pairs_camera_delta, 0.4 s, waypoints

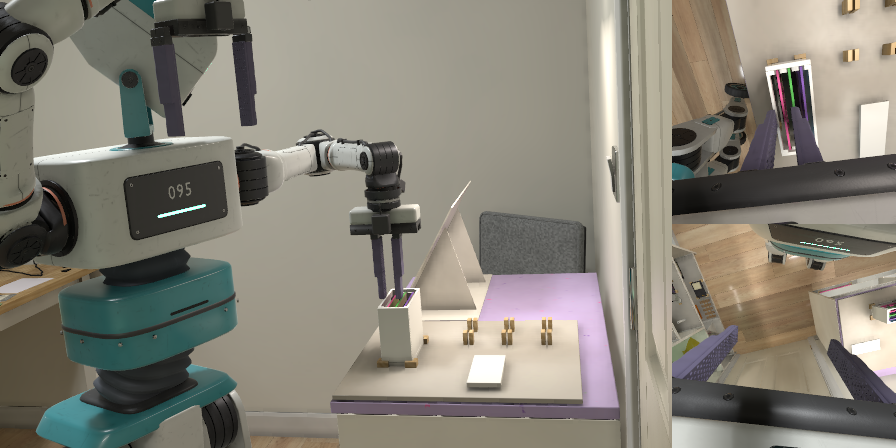R -170 -141 1144, 9 98 18, 61 -19 77, 128. L 106 131 1594, 9 98 18, 96 -4 -28, 21. Base. Camera 1396, -9 -98 -18

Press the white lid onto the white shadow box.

L: position x=+0 y=-3 z=-1 | base forward=+0 left=+0 turn_left=+0.0
